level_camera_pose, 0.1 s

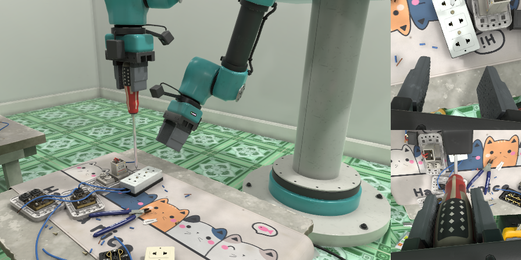R -137 122 672, 0 100 0, 82 0 -58, 34. L -63 280 736, -44 83 -34, -48 10 87, 56. Camera 660, 0 32 95, 100 -1 0
R466531418500600500582500442034 L484570434456583466452510587056

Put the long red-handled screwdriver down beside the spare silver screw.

R466530418500600500548500412000 L483566433457584466453511587056
